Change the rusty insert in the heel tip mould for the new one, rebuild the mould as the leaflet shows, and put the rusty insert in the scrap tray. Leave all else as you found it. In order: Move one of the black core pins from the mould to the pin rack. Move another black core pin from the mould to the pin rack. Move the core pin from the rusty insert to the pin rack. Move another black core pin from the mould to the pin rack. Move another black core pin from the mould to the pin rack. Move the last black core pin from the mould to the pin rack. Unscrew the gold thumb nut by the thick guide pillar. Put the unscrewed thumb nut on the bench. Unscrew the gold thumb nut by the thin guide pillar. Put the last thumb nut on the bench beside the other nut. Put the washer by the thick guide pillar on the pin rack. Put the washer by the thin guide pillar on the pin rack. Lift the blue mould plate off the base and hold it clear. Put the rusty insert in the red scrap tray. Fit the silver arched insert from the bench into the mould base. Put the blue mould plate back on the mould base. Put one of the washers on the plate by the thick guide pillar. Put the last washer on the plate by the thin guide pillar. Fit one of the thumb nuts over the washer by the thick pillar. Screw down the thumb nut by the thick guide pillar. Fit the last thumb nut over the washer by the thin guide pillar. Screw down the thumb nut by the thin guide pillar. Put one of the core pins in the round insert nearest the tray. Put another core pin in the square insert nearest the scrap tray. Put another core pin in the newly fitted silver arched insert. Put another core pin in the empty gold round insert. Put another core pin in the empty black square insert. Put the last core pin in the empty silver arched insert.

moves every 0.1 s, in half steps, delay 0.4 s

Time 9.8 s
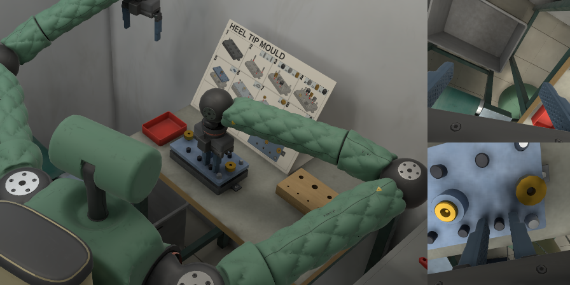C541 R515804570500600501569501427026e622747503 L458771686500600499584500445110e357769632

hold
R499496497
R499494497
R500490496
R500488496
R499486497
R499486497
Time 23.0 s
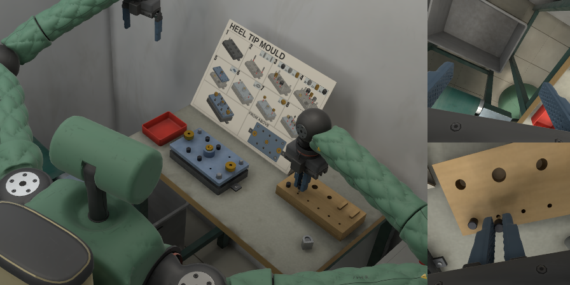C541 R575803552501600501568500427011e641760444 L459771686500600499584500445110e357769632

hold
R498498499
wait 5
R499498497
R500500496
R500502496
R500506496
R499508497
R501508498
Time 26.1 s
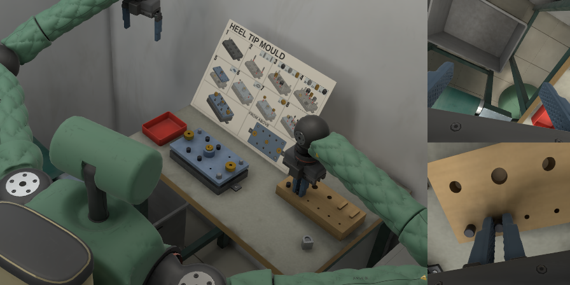C541 R575808552501600502568501427011e641762444 L458771686500600499584500445110e357769632

hold
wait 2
R499492497
R499482497
R501466498
R498454499
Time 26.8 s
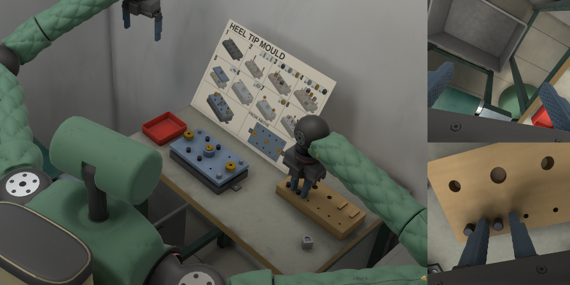C541 R575808552501600501568500427026e641761444 L458771686500600499584500445110e357769632

R479448505
R460452513
R437466521e490474567
R421484526
R417494529
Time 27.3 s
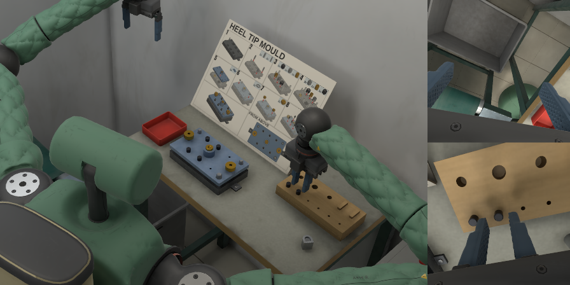C541 R573799552501600502568501427026e640758446 L458771685500600499584500445110e357769632

R416494531e481482592
R415494528
R412494526
R409496527e468484596
R409496532
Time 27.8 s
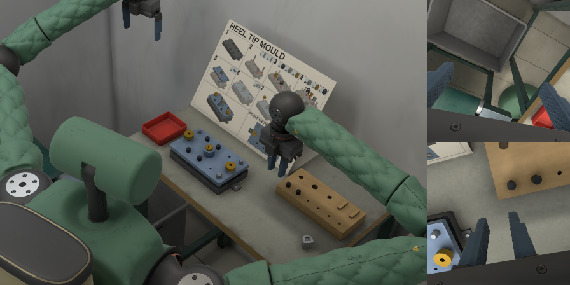C541 R554795560501600501568500427026e637751466 L458771686500600499584500445110e357769632

R413494533e458484593
R413494533
R414494530
R412496526e451486589
R420510524499498502500
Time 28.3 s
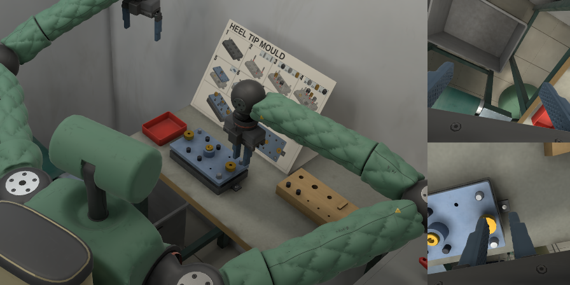C541 R530794569501600501568500427026e628745490 L458771686500600499584500445110e357769632

R435524520
R460538511
R483542502e491524522
R497534496
R501520498
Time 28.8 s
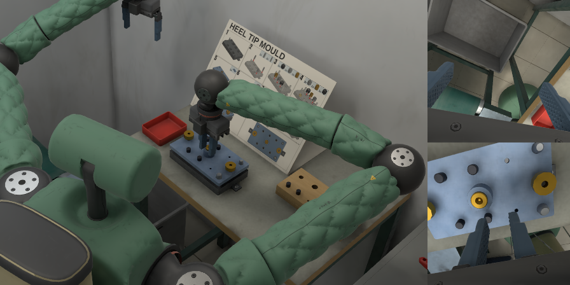C541 R508796577501600500569500427026e616742511 L458771686500600499584500445110e357769632

hold
R499500497 L499498497
hold
hold
hold
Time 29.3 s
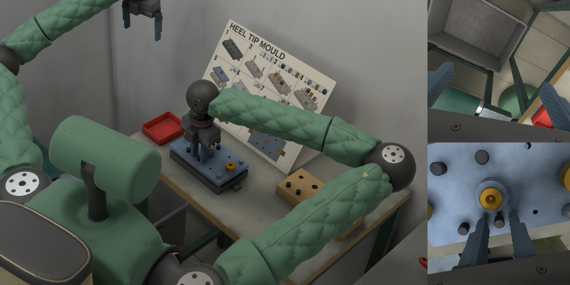C541 R506804578501600501569500427026e615745514 L458771686500600499584500445110e357769632

hold
R504498497
R505498496500500500473
R505498496
hold
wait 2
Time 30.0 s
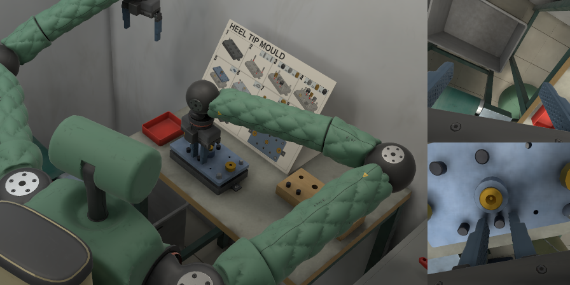C541 R506804578500600501569500427026e615746514 L458771686500600499584500445110e357769632

hold
R499492497
R499486497
R499474497
R503462499
R516454495
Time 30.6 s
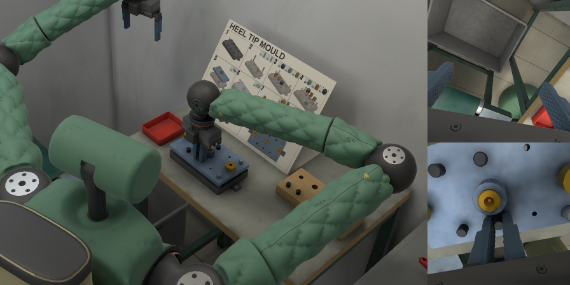C541 R507804577500600501569500427011e615746513 L458771686500600499584500445110e357769632

R533454488
R560468475e533500445
R581484466
R588492460
R586494461
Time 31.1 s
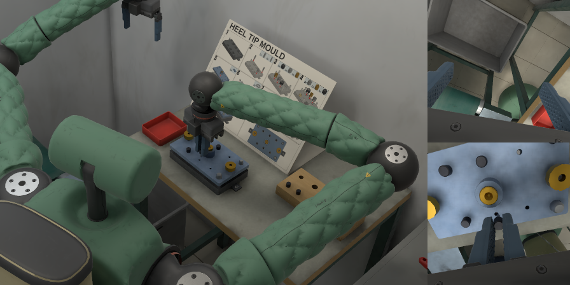C541 R510795577501600501569500427011e617742509 L458771686500600499584500445110e357769632

R586496461e541520418
R590496461
R591496460501502498500
R591496460e532524413
R588496458
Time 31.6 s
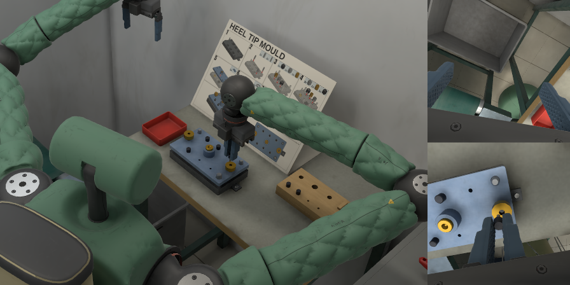C541 R532793567500600501569501427011e629746487 L458771686500600499584500445110e357770632

R588494456
R590494457e520524414
R589494459
R589498459
R584506460
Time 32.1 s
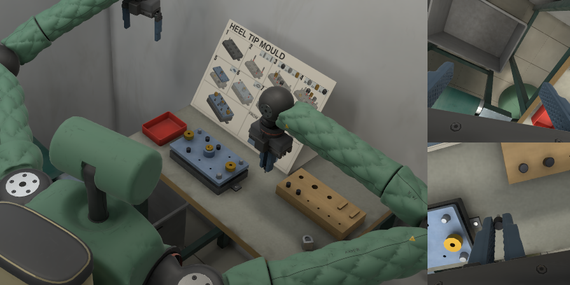C541 R556792557501600501568501427011e637752461 L458771686500600499584500445110e357770632

R570516469e505524439
R552530478
R526536489
R505536496
R496528498
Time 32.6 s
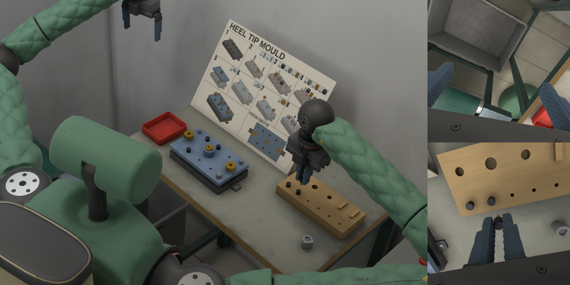C541 R578794547500600501568501427011e640758438 L458771685500600499584500445110e357769632

R496516498
hold
R499500497
hold
hold
